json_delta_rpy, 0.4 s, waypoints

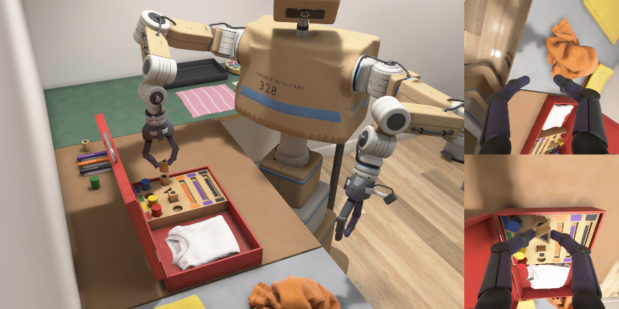R 441 -236 124, -4 3 -100, -80 60 5, 22, tips 0 -19 147, 0 20 147. L 452 352 146, 43 -3 -90, 89 -10 44, 40, tips 0 28 146, 0 -28 147. Base. Camera 1283 555 905, -70 -45 -55, -54 84 1

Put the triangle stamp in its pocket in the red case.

{"right": {"position": {"x": 29.4, "y": 36.8, "z": -16.0}, "rotation": {"roll": 0.1, "pitch": -0.3, "yaw": 0.6}, "grip": 0.06, "thumb": {"thumb_x": 0.0, "thumb_y": 4.4, "thumb_z": -1.8}, "index": {"index_x": 0.0, "index_y": -5.4, "index_z": -1.6}}, "left": {"position": {"x": 0.2, "y": 0.6, "z": -0.4}, "rotation": {"roll": -0.1, "pitch": 0.0, "yaw": 0.0}, "grip": 0.32, "thumb": {"thumb_x": 0.0, "thumb_y": 0.2, "thumb_z": 0.0}, "index": {"index_x": 0.0, "index_y": -0.6, "index_z": -0.1}}, "base": {"forward": 0.0, "left": -0.7, "turn_left": 0.0}}
